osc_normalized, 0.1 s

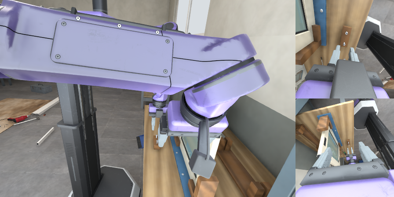R 406 -387 285, -7 50 -86, -99 -15 0, 85. L 337 -39 91, 0 -1 -100, -99 -15 0, 30. Base. Camera 353 -678 496, -11 92 -37, 99 13 5

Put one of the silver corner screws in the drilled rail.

[0.000, 0.000, 0.000, 0.000, 0.000, 0.000, -0.81, 0.000, 0.000, 0.000, 0.000, 0.000, 0.000, 0.35, 0.000, 0.000, 0.000]
